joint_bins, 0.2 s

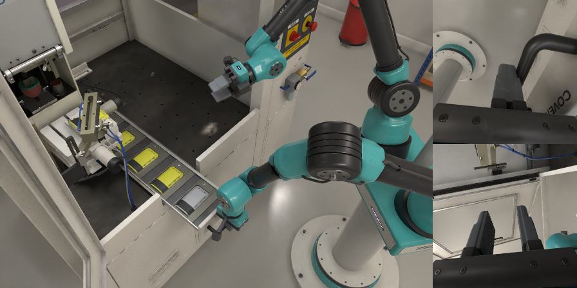R joints 7 18 120 146 32 -93, 629 -209 390, 93 28 -25, -21 -17 -96, 33. L joints -17 62 104 -44 28 98, 617 36 3, -1 1 -100, 63 -78 -1, 0. Camera 761 580 1098, -11 -63 -77, -99 17 0

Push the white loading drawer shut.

128 128 128 128 128 128 91 125 132 117 138 133 121 0
